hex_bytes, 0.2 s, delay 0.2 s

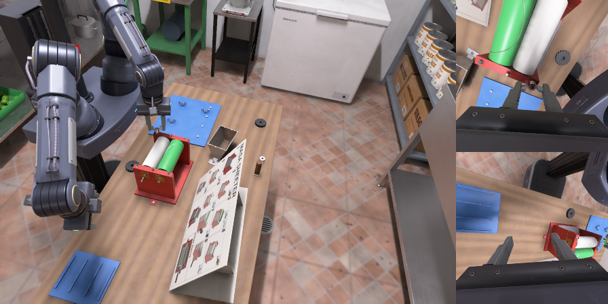R -306 728 427, -3 91 42, -7 -42 90, 72. L -199 761 806, 0 100 0, -99 0 -10, 39. Base. Camera 933, 6 73 68, 100 -8 0

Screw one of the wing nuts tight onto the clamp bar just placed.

8008008008008008005757F3816815800800800BCB800800800
